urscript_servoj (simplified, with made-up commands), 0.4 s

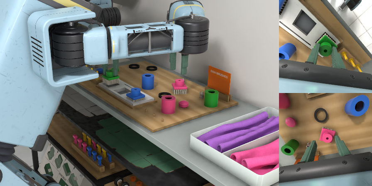R joints 120 23 -91 84 -89 90 -118, 560 -96 107, 0 0 -100, 0 100 0, 51. L joints 126 30 -102 125 90 -79 125, 379 87 79, 1 0 -100, -51 86 -1, 33. Torso joints 381. Base. Camera -385 -1217 612, 52 76 -38, 82 -57 0
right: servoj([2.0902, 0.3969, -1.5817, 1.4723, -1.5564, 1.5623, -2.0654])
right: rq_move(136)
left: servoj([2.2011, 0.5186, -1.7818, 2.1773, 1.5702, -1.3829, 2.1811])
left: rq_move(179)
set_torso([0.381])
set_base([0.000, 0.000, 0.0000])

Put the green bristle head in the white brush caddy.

left: servoj([2.1867, 0.5168, -1.7920, 2.1761, 1.5499, -1.3754, 2.1835])
left: rq_move(197)
